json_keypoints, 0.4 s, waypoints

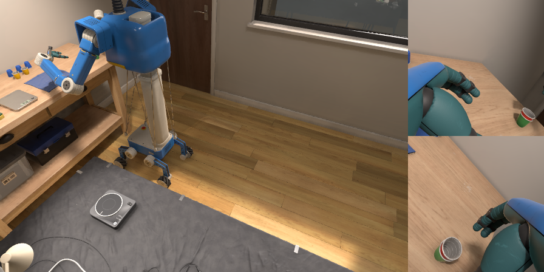R 531 -157 310, -1 -3 -100, 100 5 -2, 80, tips 15 -1 124, 21 94 126, 4 95 125. L 528 166 321, -16 -89 -42, -99 17 0, 70, tips 15 -5 125, 21 -89 125, 4 -90 126. Base. Camera -1186 1266 1169, 33 -65 -68, -89 -45 0
{"right": {"points": [532.8, -152.8, 430.3, 481.2, -159.5, 311.2, 580.9, -154.1, 309.6], "thumb": [14.8, -0.5, 123.9], "index": [21.4, 94.2, 125.8], "middle": [3.9, 94.6, 125.1]}, "left": {"points": [546.2, 273.4, 372.2, 483.3, 174.1, 321.3, 571.8, 158.7, 321.1], "thumb": [15.3, -4.5, 124.7], "index": [21.4, -89.1, 125.4], "middle": [4.2, -89.6, 125.6]}, "base": [0.0, 0.0, 0.000]}

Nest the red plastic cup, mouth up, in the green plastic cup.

{"right": {"points": [533.1, -151.0, 429.5, 480.9, -157.8, 310.5, 581.2, -152.3, 308.6], "thumb": [14.9, -0.5, 123.9], "index": [21.3, 94.3, 125.8], "middle": [4.0, 94.7, 125.8]}, "left": {"points": [546.4, 273.4, 372.1, 483.4, 174.1, 321.3, 572.1, 158.7, 321.1], "thumb": [15.4, -4.6, 124.8], "index": [21.3, -89.3, 125.4], "middle": [4.2, -89.7, 125.6]}, "base": [0.1, 0.2, 0.000]}
